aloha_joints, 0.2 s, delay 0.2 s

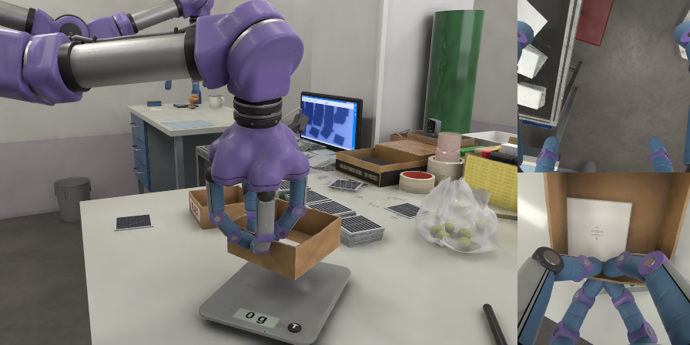R joints 48 36 42 76 -120 115, 653 -612 104, 6 20 -98, -15 -97 -20, 8, tips 0 -16 175, 13 -1 175, -1 11 174, -10 -1 174. L joints 66 4 44 58 -143 123, 778 305 259, 0 0 -100, -35 -94 0, 195, tips 0 110 179, 110 0 179, 0 -110 179, -110 0 179. Camera 464 -1159 361, 32 91 -26, 94 -33 0
[1.155, 0.069, 0.774, 1.011, -2.498, 2.139, 1.00, 0.000, 0.110, 0.179, 0.110, 0.000, 0.179, 0.000, -0.110, 0.179, -0.110, 0.000, 0.179, 0.832, 0.629, 0.735, 1.328, -2.094, 2.014, 0.04, 0.000, -0.016, 0.175, 0.013, -0.001, 0.175, -0.001, 0.011, 0.174, -0.010, -0.001, 0.174]

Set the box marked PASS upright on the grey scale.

[1.155, 0.069, 0.774, 1.012, -2.499, 2.140, 1.00, 0.000, 0.110, 0.179, 0.110, 0.000, 0.179, 0.000, -0.110, 0.179, -0.110, 0.000, 0.179, 0.842, 0.633, 0.716, 1.312, -2.091, 1.998, 0.00, 0.001, -0.013, 0.174, 0.006, 0.004, 0.171, 0.000, -0.001, 0.167, 0.005, -0.001, 0.164]
